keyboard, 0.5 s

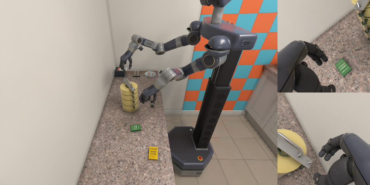R -112 533 1078, 0 100 0, -85 0 -52, 35, tips 15 23 125, 24 72 125, 6 72 125, -10 40 66, -21 39 60. L 46 620 759, 0 100 0, 100 0 -3, 51, tips 15 -14 124, 24 -79 125, 7 -80 125, -10 -40 66, -21 -39 60. Base. Camera 872, -2 58 81, 100 3 0

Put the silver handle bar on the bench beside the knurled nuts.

R> d11 f15 s82 e5 x9 thumb 0 5 -1 index 0 -4 0 middle 0 -3 -1 ring 0 0 -1 little 1 0 -1 L> s1
